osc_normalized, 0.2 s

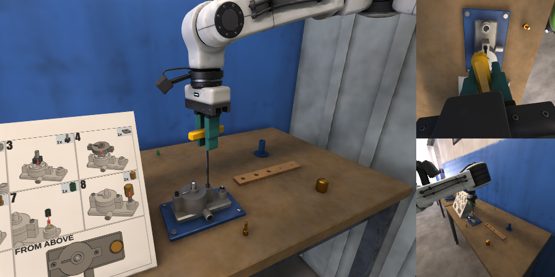R 756 236 189, -1 0 -100, -94 -33 1, 20. Base. Camera 356 364 364, 88 -29 -37, -31 -95 -2

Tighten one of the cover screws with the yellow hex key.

[0.000, 0.000, 0.014, 0.003, 0.000, 0.011, 1.00, 0.000, 0.000, 0.000]
